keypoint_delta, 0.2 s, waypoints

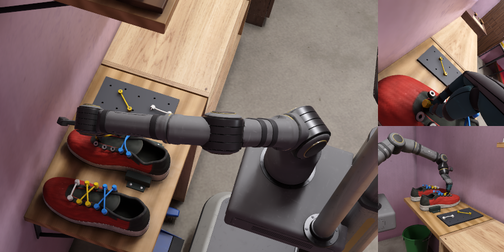R -72 1428 878, -4 99 -10, 40 10 91, 0, tips 13 33 105, 14 45 106, 5 37 60. Base. Camera 1515, 9 84 54, 99 -11 0

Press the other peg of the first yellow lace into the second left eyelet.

R502492498499499500495499502t501509497i501489496m500500498 B500501500
